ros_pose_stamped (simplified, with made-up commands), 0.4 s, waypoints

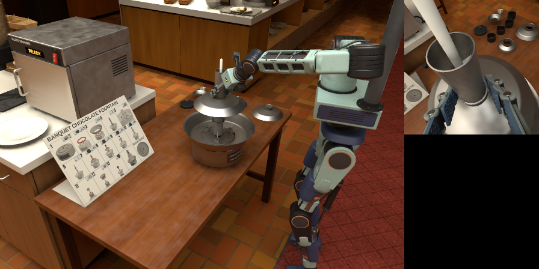R 478 109 327, 53 -47 -71, -67 -74 0, 52. Base. Camera 151 1313 923, 27 -80 -54, -95 -33 1
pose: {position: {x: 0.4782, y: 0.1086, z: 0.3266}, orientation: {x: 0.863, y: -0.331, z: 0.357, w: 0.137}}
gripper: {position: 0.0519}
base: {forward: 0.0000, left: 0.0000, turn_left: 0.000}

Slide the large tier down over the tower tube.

pose: {position: {x: 0.4778, y: 0.1087, z: 0.3171}, orientation: {x: 0.860, y: -0.334, z: 0.360, w: 0.140}}
gripper: {position: 0.0383}
base: {forward: 0.0001, left: 0.0001, turn_left: 0.000}
